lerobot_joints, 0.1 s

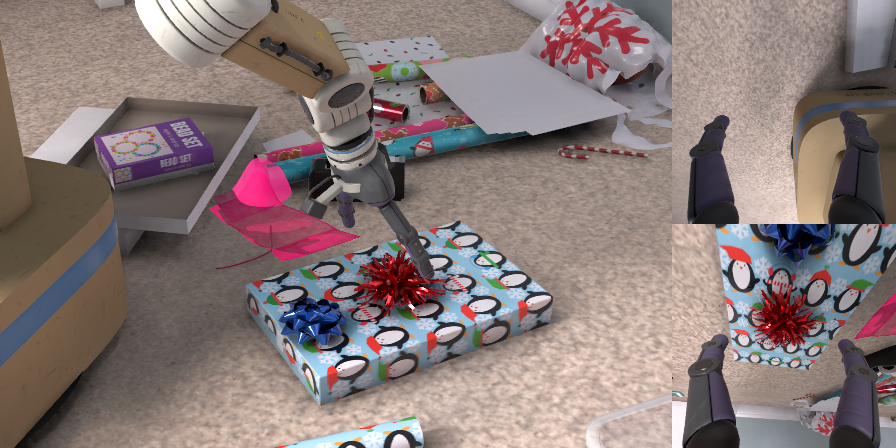R joints -2 43 5 79 -30 -31 -18, 301 -565 134, 28 -17 -95, 52 85 0, 126, tips 0 -74 146, 0 74 147. L joints 5 11 -11 132 17 -112 88, 292 279 283, 0 0 -100, 0 -100 0, 126, tips 0 75 146, 0 -74 147. Torso joints 24. Camera -737 -899 828, 80 31 -52, 35 -94 -2
{"right_j1.pos": -1.7, "right_j2.pos": 43.0, "right_j3.pos": 4.9, "right_j4.pos": 78.6, "right_j5.pos": -30.1, "right_j6.pos": -31.1, "right_j7.pos": -17.7, "right_grip.pos": 100, "right_thumb_x.pos": 0.0, "right_thumb_y.pos": -74.4, "right_thumb_z.pos": 146.1, "right_index_x.pos": 0.0, "right_index_y.pos": 73.7, "right_index_z.pos": 146.7, "left_j1.pos": 4.9, "left_j2.pos": 10.6, "left_j3.pos": -10.9, "left_j4.pos": 131.5, "left_j5.pos": 17.5, "left_j6.pos": -111.7, "left_j7.pos": 87.5, "left_grip.pos": 100, "left_thumb_x.pos": 0.0, "left_thumb_y.pos": 74.5, "left_thumb_z.pos": 146.0, "left_index_x.pos": 0.0, "left_index_y.pos": -74.1, "left_index_z.pos": 146.5, "t1.pos": 24.2}

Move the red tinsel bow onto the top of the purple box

{"right_j1.pos": 4.6, "right_j2.pos": 40.8, "right_j3.pos": 0.3, "right_j4.pos": 68.7, "right_j5.pos": -26.5, "right_j6.pos": -27.6, "right_j7.pos": -22.8, "right_grip.pos": 100, "right_thumb_x.pos": 0.0, "right_thumb_y.pos": -74.4, "right_thumb_z.pos": 146.1, "right_index_x.pos": 0.0, "right_index_y.pos": 73.6, "right_index_z.pos": 146.8, "left_j1.pos": 4.9, "left_j2.pos": 10.6, "left_j3.pos": -10.9, "left_j4.pos": 131.5, "left_j5.pos": 17.5, "left_j6.pos": -111.7, "left_j7.pos": 87.5, "left_grip.pos": 100, "left_thumb_x.pos": 0.0, "left_thumb_y.pos": 74.5, "left_thumb_z.pos": 146.0, "left_index_x.pos": 0.0, "left_index_y.pos": -74.1, "left_index_z.pos": 146.5, "t1.pos": 24.2}
